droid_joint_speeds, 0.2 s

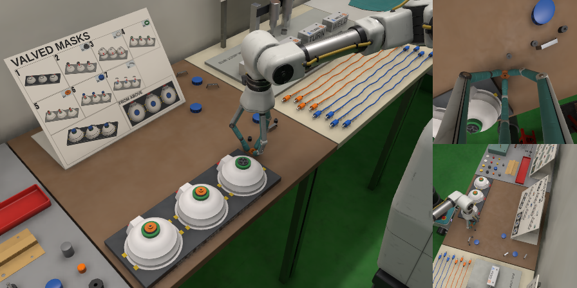R joints 66 55 -87 119 68 -82 -147, 486 -220 11, 0 0 -100, -84 -55 0, 17, tips 0 -15 199, 13 7 199, -13 8 199. Torso joints 383. Base. Camera 11 396 719, 53 -53 -67, -71 -71 0

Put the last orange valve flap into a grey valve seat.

[0.00, 0.00, 0.00, 0.00, 0.00, 0.00, 0.00, 0.94, 0.000, 0.013, 0.000, -0.007, -0.006, 0.000, 0.009, -0.006, 0.000, 0.000, 0.000, 0.000, 0.00]
